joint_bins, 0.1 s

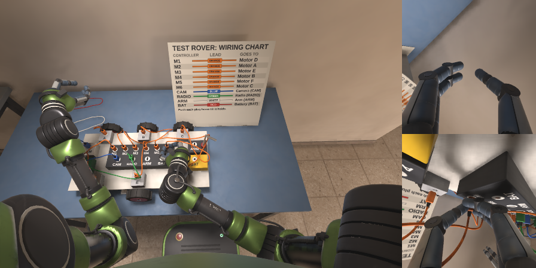R joints -60 -5 107 -66 -75 -57, 446 119 935, 67 40 -63, -66 71 -24, 0, tips 0 -9 144, 12 -3 141, -12 13 146. L joints 29 0 122 9 -30 -143, 608 429 1121, 90 -7 -43, 33 75 58, 21, tips 0 20 145, 12 -18 147, -12 -19 146. Torso joints 658. Base. Head -1 60. Camera 97 -1 1647, 50 -1 -87, -3 -100 0

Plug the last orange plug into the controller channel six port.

128 128 129 128 128 127 0 128 119 133 128 130 130 128 138 134 128 128 128 128 128 128 43 128 128 128 128 128 128 128 128 128 128 128 128 128 128 128
